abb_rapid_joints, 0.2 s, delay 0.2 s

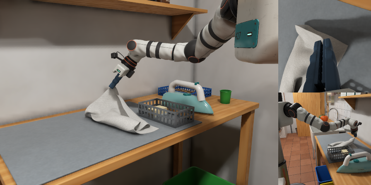R joints 22 57 66 64 -61 165, 500 -557 137, 62 -3 -78, -11 -99 -5, 2. Torso joints 868. Camera 293 469 317, 8 -98 -20, -100 -8 -1
MoveAbsJ [21.9,56.6,66.0,63.7,-61.0,164.6], vmax, fine, tool0;
g_MoveTo 2.2;
Set_torso [868.1];

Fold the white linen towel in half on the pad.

MoveAbsJ [32.3,49.7,69.5,55.1,-73.8,162.8], vmax, fine, tool0;
g_MoveTo 0.0;
